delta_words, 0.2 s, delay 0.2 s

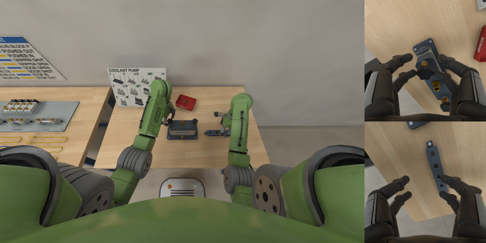R 252 660 329, -1 100 0, 31 0 95, 59, tips 19 -38 147, 18 37 147, -18 38 146, -18 -37 147. L -90 635 382, 0 100 0, 47 0 88, 48, tips 19 32 147, 18 -32 147, -18 -27 146, -18 27 146. Base. Head 0 60. Camera 825, 0 87 50, 100 0 0

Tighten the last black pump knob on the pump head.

R right 0 open 1i500499500m500500500r500500500 L down 3 near 14 ccw 46 open 1t500500500i500500500m500496501r500505501 B500500500 E500500
